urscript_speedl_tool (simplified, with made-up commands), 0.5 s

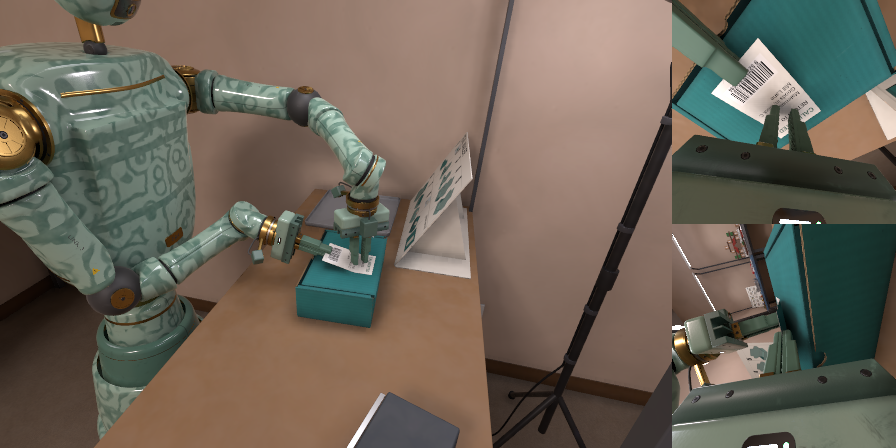R -20 461 728, 94 26 -21, -25 97 6, 0. L 56 467 709, -1 100 0, 92 1 38, 14. Base. Camera 565, 0 47 88, 100 0 0

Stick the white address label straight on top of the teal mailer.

right: speedl(in_tool([0.001, 0.000, -0.002, 0.00, 0.00, 0.00]), a=5)
right: rq_move(227)
left: speedl(in_tool([0.001, 0.001, 0.015, -0.01, 0.00, 0.00]), a=5)
left: rq_move(223)
set_base([0.000, 0.000, 0.000])
